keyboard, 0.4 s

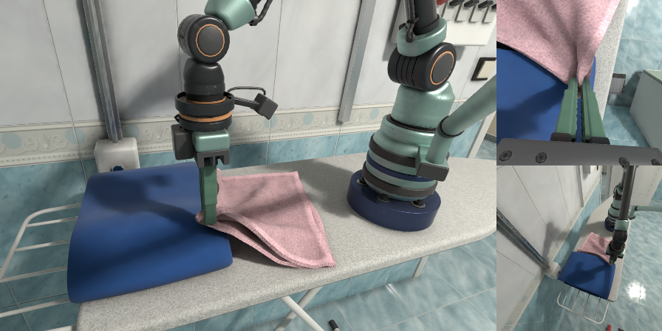R -44 263 340, 1 100 1, 33 0 -94, 5. Camera 1244, 2 47 88, 100 -5 0

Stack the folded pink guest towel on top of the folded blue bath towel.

> a4 f6 s2 e1 x1
